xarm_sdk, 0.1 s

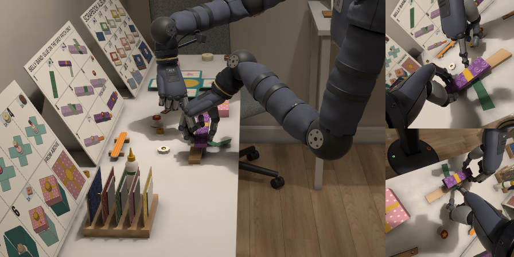R 528 -157 63, 17 -37 -91, -38 83 -40, 0, tips 33 78 95, 27 142 99, 5 40 64, -10 37 59, -22 38 54. L 448 -5 51, 1 4 -100, -100 3 0, 27, tips 17 -24 125, 24 -67 125, 7 -66 125, -10 -43 56, -22 -42 51. Camera 341 1471 740, 8 -91 -41, -100 -7 -3
right.set_servo_cartesian([528.4, -156.8, 63.2, -156.1, 0.1, -155.3])
right.set_gripper_position(0)
right.move_thumb(32.8, 78.0, 94.9)
right.move_index(27.5, 142.0, 98.5)
right.move_middle(5.4, 40.1, 63.7)
right.move_ring(-10.1, 37.3, 58.6)
right.move_little(-22.2, 37.8, 54.4)
left.set_servo_cartesian([447.9, -4.8, 50.6, -179.7, 2.5, -91.6])
left.set_gripper_position(241)
left.move_thumb(17.2, -24.2, 124.5)
left.move_index(23.7, -66.5, 125.2)
left.move_middle(6.6, -66.2, 125.2)
left.move_ring(-9.9, -43.1, 56.1)
left.move_little(-21.9, -42.2, 50.9)

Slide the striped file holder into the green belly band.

right.set_servo_cartesian([522.8, -157.1, 65.1, -155.5, 0.2, -156.6])
right.set_gripper_position(5)
right.move_index(27.0, 142.8, 97.2)
right.move_middle(5.4, 40.7, 63.5)
right.move_ring(-10.1, 37.3, 58.5)
right.move_little(-22.0, 37.9, 54.4)
left.set_servo_cartesian([438.1, -4.5, 53.9, -180.0, 3.0, -91.6])
left.set_gripper_position(111)
left.move_thumb(17.1, -38.2, 120.5)
left.move_index(22.8, -59.7, 123.3)
left.move_middle(6.2, -58.8, 122.3)
left.move_ring(-10.0, -43.3, 56.0)
left.move_little(-21.6, -42.2, 50.8)
